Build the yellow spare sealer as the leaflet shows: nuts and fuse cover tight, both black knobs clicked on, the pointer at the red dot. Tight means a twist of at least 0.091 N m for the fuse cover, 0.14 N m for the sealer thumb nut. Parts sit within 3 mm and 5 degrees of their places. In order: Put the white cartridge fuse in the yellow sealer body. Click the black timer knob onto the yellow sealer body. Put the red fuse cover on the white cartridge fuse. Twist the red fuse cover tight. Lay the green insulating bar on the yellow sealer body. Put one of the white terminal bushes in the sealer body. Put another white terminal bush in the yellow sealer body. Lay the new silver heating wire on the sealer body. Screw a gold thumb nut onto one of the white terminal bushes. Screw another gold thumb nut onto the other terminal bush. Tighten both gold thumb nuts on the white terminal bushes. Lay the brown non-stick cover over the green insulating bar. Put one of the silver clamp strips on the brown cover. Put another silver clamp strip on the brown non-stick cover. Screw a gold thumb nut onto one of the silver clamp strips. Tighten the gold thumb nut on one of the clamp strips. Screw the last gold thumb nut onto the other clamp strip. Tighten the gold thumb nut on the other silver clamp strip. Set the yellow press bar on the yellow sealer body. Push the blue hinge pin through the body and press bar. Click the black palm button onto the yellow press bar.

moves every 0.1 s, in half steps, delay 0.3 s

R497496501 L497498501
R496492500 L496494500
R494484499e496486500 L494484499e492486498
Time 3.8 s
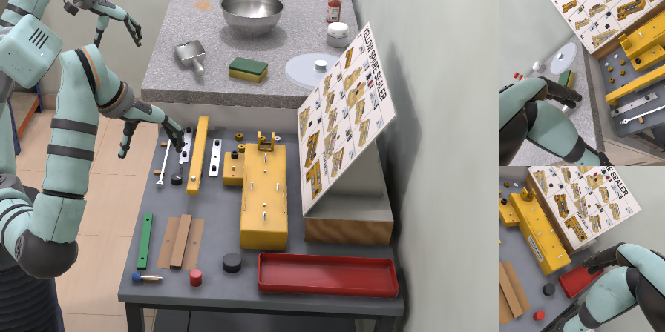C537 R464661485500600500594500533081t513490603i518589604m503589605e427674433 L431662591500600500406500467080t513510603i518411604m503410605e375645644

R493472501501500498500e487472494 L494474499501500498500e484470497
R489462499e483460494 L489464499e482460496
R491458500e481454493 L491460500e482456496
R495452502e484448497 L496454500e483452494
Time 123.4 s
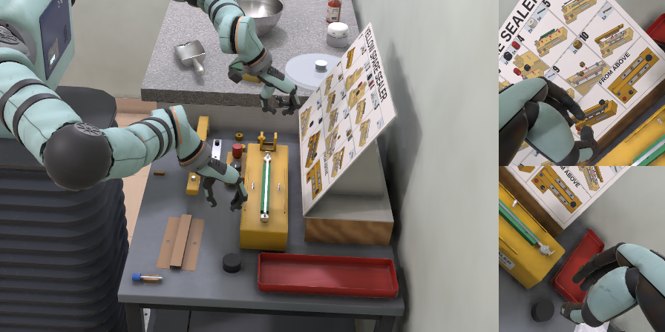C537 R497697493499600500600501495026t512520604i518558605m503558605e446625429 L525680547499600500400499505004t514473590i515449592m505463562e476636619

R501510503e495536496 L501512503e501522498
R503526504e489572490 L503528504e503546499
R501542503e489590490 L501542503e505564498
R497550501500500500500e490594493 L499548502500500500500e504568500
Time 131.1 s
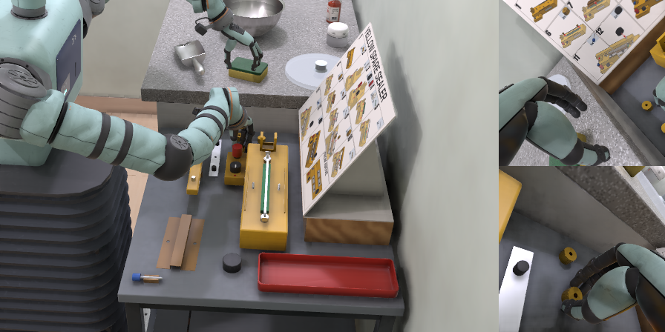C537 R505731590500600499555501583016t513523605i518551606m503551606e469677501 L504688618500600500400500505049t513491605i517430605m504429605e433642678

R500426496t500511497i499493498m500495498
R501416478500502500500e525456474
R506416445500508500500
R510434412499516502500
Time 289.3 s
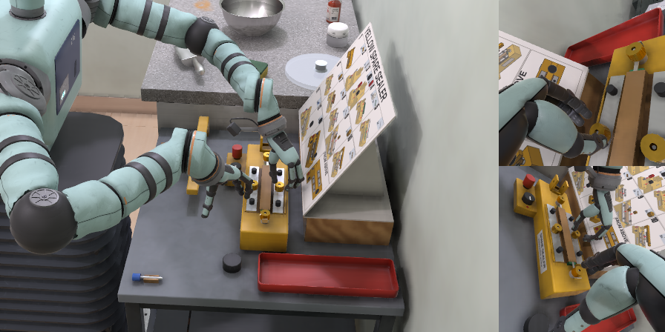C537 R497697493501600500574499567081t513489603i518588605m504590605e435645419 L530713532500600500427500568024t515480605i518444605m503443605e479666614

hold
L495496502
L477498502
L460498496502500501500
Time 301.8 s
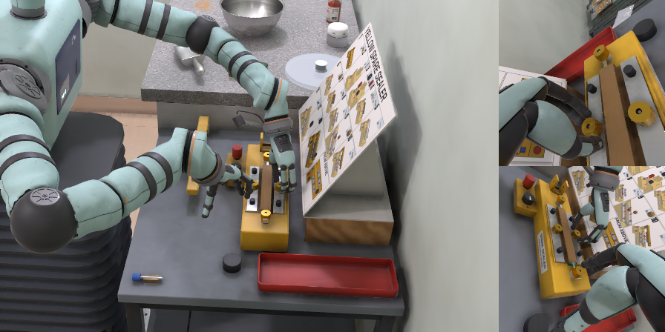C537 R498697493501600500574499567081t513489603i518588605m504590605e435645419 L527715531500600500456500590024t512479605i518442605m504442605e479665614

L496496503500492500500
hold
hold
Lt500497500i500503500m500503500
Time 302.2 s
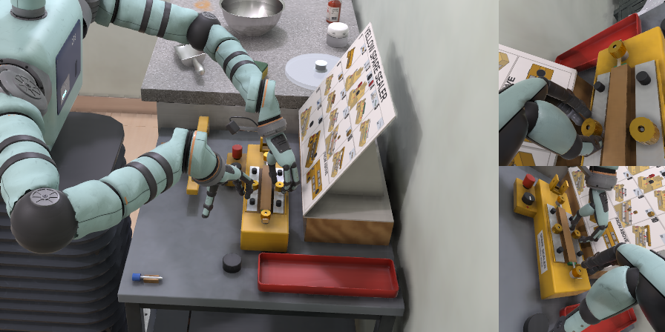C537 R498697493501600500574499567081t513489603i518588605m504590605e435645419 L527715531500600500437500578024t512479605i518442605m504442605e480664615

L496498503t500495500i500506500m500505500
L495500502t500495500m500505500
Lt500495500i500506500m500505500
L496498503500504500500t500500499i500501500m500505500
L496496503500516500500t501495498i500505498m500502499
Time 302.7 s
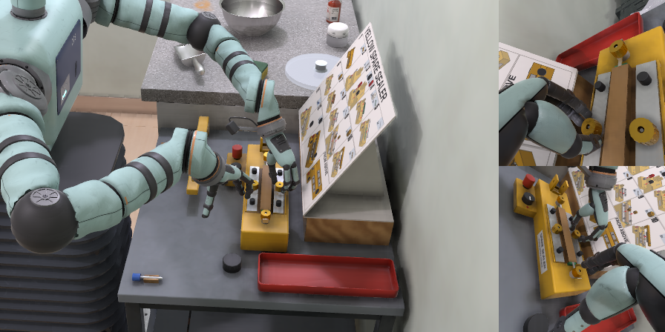C537 R498697493501600500574499567081t513489603i518588605m504590605e435645419 L527715531500600500436500577019t513477605i518445606m504444605e480664615

L496498503500526500500t502486495i499510496m500504497
L498498504500532500500t502478492i499515494m500506496
L498496504500534500500t501481493i499513495
L496496503500534500500t500481493i499514495
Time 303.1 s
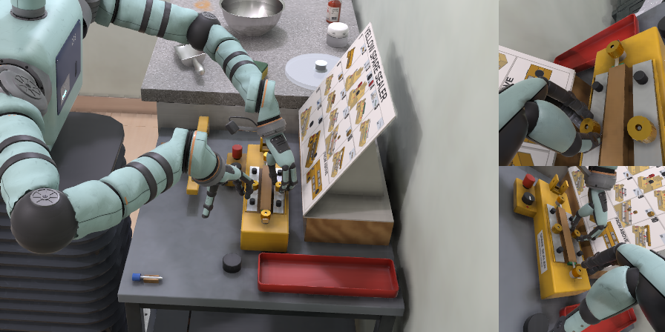C537 R498697493501600500574499567081t513489603i518588605m504590605e435645419 L527715531500600500441500580015t513475604i518447606m503447606e480664616

L496496503500534500500t499480492i499516494m501506498
L496496503500534500500
L498496504500534500500t497480492
L496496503500534500500
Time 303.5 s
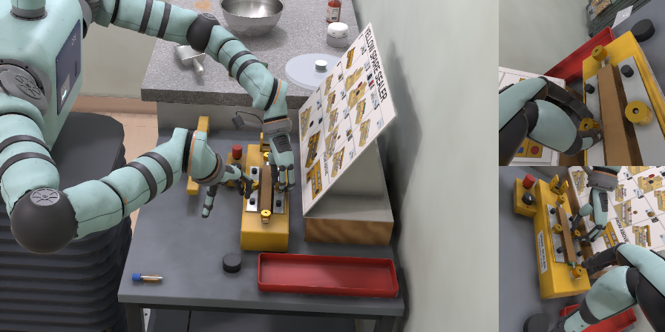C537 R498697493501600500574499567081t513489603i518588605m504590605e435645419 L527716531500600500462500593012t516472604i518448605m503448604e480664614

L496496503500534500500t494481492
L496496503500526500500
L498496504500516500500
L497496501500512500500t492482493m501507497
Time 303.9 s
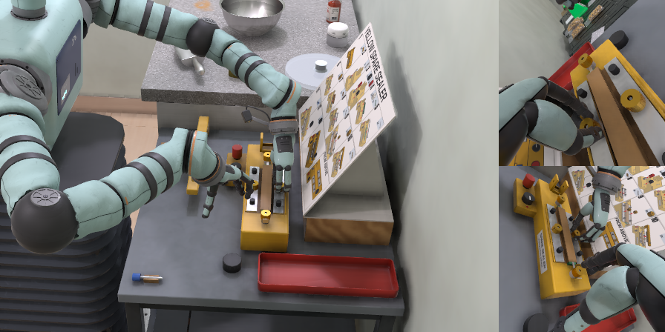C537 R498697493501600500574499567081t513489603i518588605m504590605e435645419 L527716531500600500487500599010t518471604i518448605m503449605e479665611

L497496501501512498500
L496496503500512500500t491481492
L496496503500512500500
L496496503500512500500
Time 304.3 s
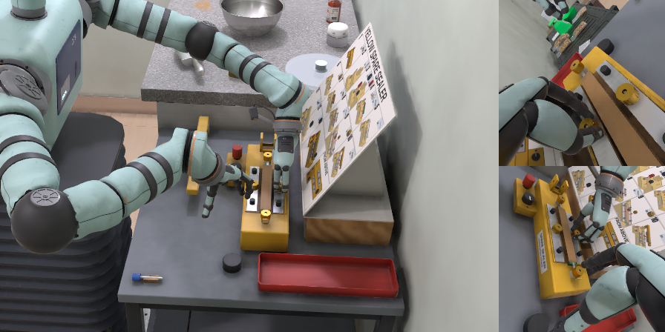C537 R498697493501600500574499567081t513489603i518588605m504590605e435645419 L527716531500600499502501600010t518471604i518449605m503449605e480666607

L496496503500512500500
L496496503500512500500t492481492
L496496503500512500500
L497496501501512498500
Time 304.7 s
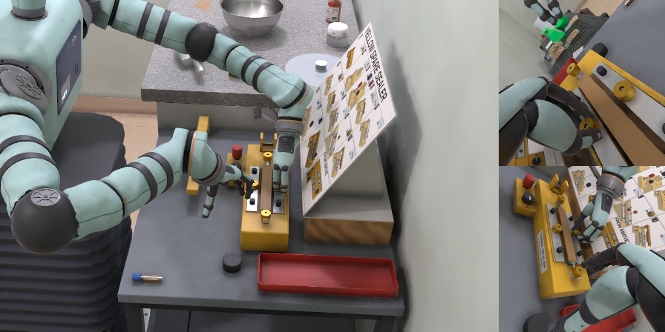C537 R498697493501600500574499567081t513489603i518588605m504590605e435645419 L527716532500600499510501599011t516472604i518448605m503449605e480666605

L497496501501512498500
L498496504
hold
hold
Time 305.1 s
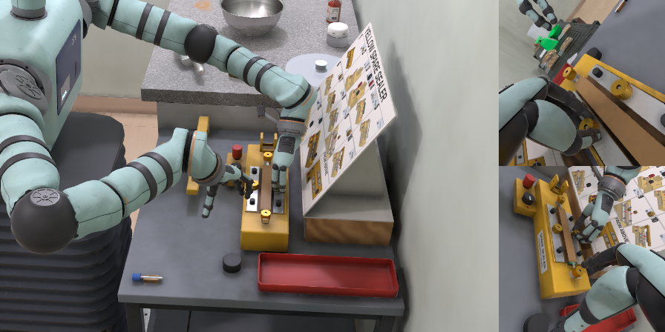C537 R498697493501600500574499567081t513489603i518588605m504590605e435645419 L527716531500600500519500598011t515472604i518449605m503448605e480665602

hold
Lt492481492i499514495
hold
hold
L499498502
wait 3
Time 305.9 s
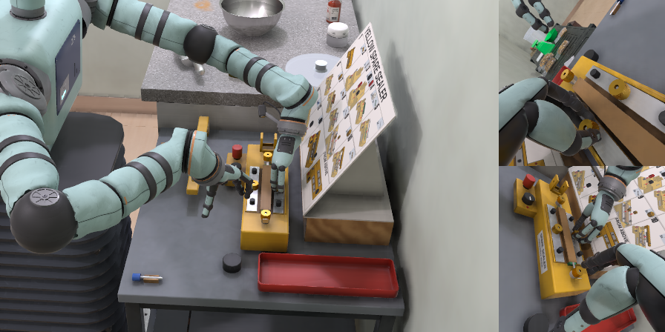C537 R498697493501600500574499567081t513489603i518588605m504590605e435645419 L527716531500600500521500598011t514472604i519450605m503448605e480665601

Lt495488496i499508497m501505498
Lt499498500i500501500m500501500
Lt500501500i500499500m500499500
Lt499501500i500499500m500498500
Lt499502500i500498500m500498500
L496496503i500498500m500497500
Lt499504500i500495500m500496500
Lt499504500i499495500m500497500
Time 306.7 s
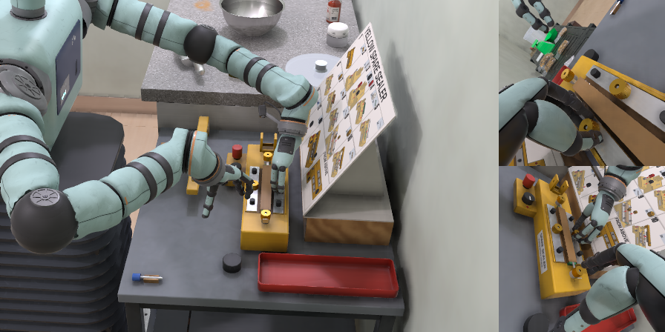C537 R498697493501600500574499567081t513489603i518588605m504590605e435645419 L527716531500600500522500598015t515475605i519448606m503446605e480665601

Lt499503500i499497500
Lt499501500
L496496503500494500500
L499496502500482500500
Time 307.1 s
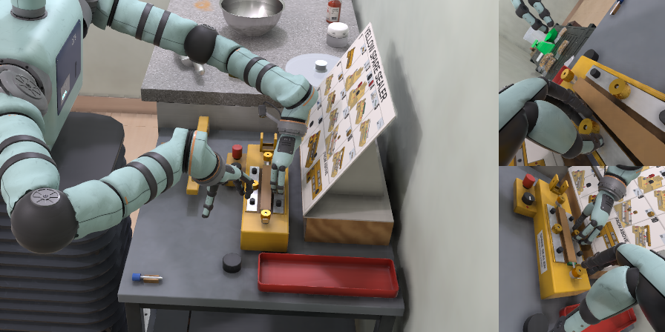C537 R498697493501600500574499567081t513489603i518588605m504590605e435645419 L527716531500600500522500598023t514478605i518443606m503442605e480665601

L499496502500472500500
L498496504500468500500
L498496504500466500500
L497498501499466502500
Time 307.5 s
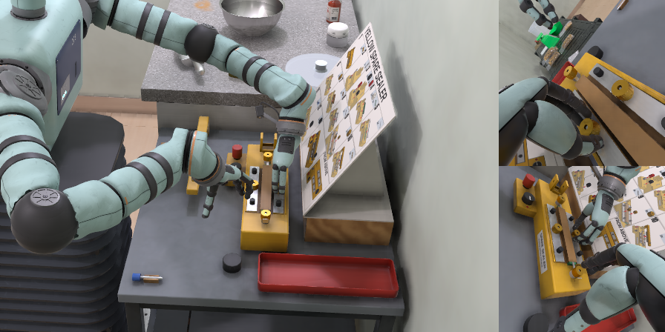C537 R498697493501600500574499567081t513489603i518588605m504590605e435645419 L527715531500600500512500599024t513479605i518442606m503442605e480665603

L497498501498466499500
L496496503498468499500
L496496503500468500500
L496498503500466500500
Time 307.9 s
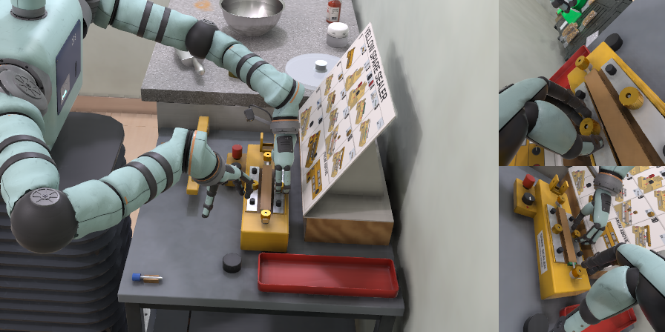C537 R498697493501600500574499567081t513489603i518588605m504590605e435645419 L527716531500600500487500599024t513479605i518442606m503442605e479666610

L497496501500466500500
L497496501500466500500
L497496501500468500500
L497496501500468500500e504490502
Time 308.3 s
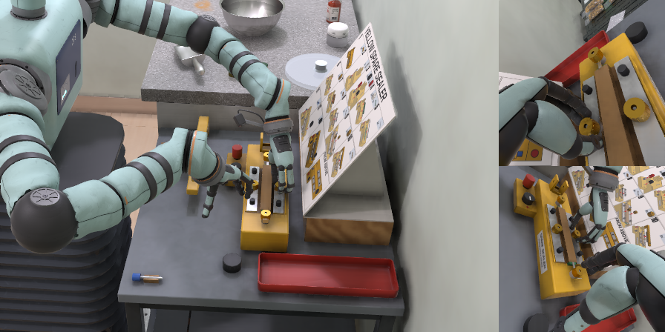C537 R498697493501600500574499567081t513489603i518588605m504590605e435645419 L527716531500600500462500592024t513479605i518442606m503442605e479665614

L499498502500472500500
L499496502498484499500
Lt501501500
L496498503
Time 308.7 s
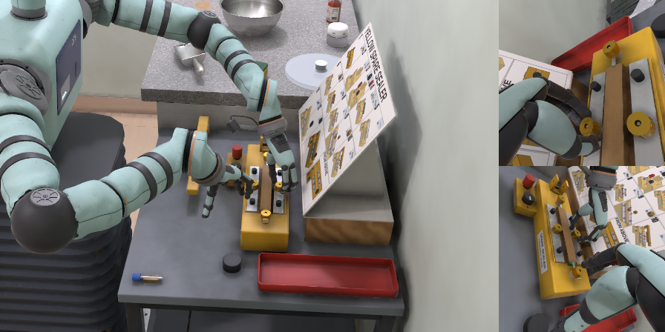C537 R498697493501600500574499567081t513489603i518588605m504590605e435645419 L527715531500600500440500580023t512478604i518442606m503442605e480663616

hold
Lt502502500
Lt502500500i500503499m500502500
Lt501496500i500507499m500505500
L495496502i500506500
Li500500501m500505500
Lt500497501i500498500m500501500
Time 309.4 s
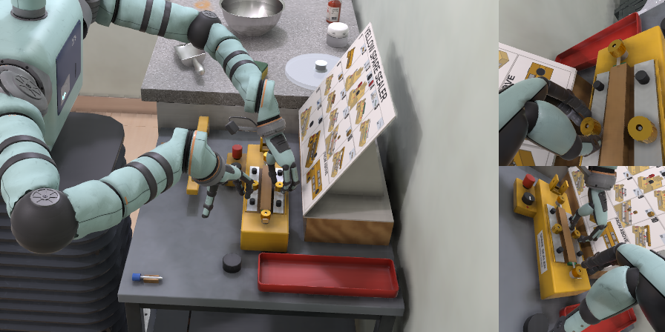C537 R498697493501600500574499567081t513489603i518588605m504590605e435645419 L527715531500600500437500578022t512478604i518443606m503443605e480663616

L496498503500512500500t500497500
L496498503500528500500t500495498i500507498m500503498
L496496503500536500500t501487495i499514496m501507497
L499496502500538500500t502482493i499517495m501510497
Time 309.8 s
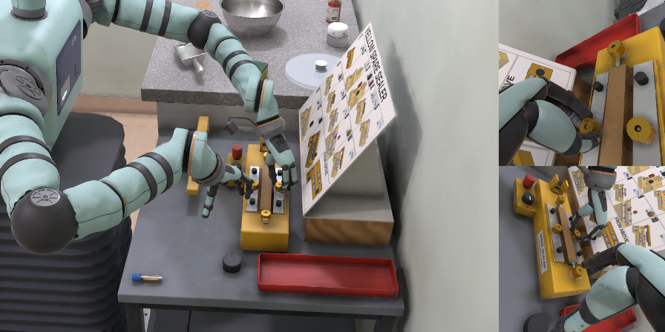C537 R498697493501600500574499567081t513489603i518588605m504590605e435645419 L527715531500600500437500578016t513475604i518445606m503446606e480663616

L499496502500538500500t501481492i499516494m501510496
L496496503500538500500m500508497
L496496503500538500500t498481492
L496496503500538500500t497480492i499516494
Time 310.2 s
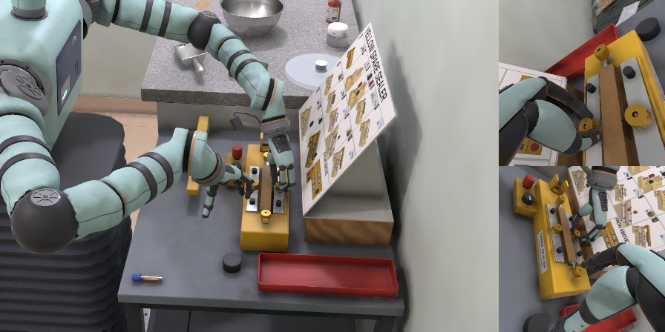C537 R498697493501600500574499567081t513489603i518588605m504590605e435645419 L527716531500600500458500591012t515472604i518447605m504448605e480663615

L496496503500538500500
L496496503500538500500t495484493i498513495
L496496503500540500500t494482492i498514494
L496496503500538500500m502508496
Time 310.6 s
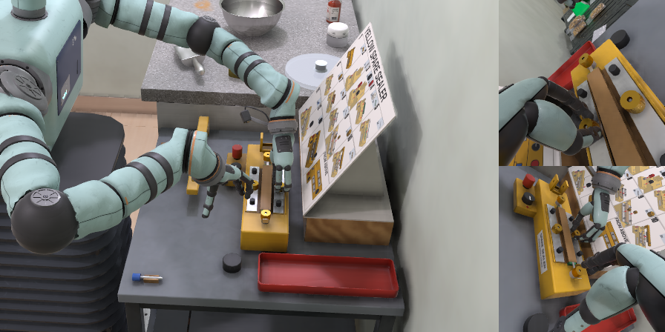C537 R498697493501600500574499567081t513489603i518588605m504590605e435645419 L527716531500600500485500599010t517471603i519449605m502449605e480665611

L496496503500530500500t492483492i499515494
L498496504501520498500i500513495
L501496503501514498500t497483493i500513495m501507497
L503496504500512500500
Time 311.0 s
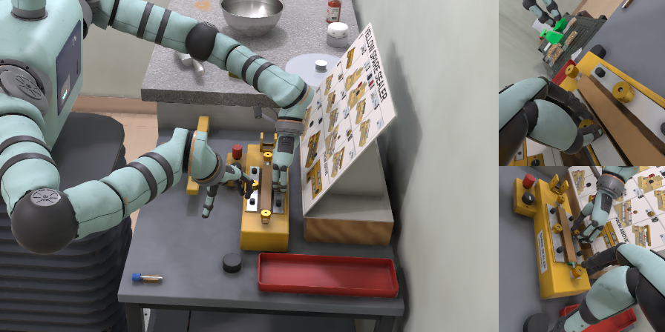C537 R498697493501600500574499567081t513489603i518588605m504590605e435645419 L526716531499600500514501599008t519470603i517450605m502448605e480665604

L503494504500512500500t497483493i499513495m501508497
L503494504503510499500
L504496502503506499500
L503496504t495487494i498511495m500509496
